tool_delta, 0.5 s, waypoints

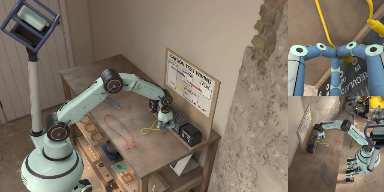R 151 1222 1344, 8 100 5, 83 -9 55, 3, tips 0 -8 131, 9 4 132, -9 4 132. Base. Camera 1258, 1 59 81, 100 -1 0

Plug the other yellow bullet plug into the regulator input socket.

R500503500500500500497t500502499i495499498m505499498 B500500500
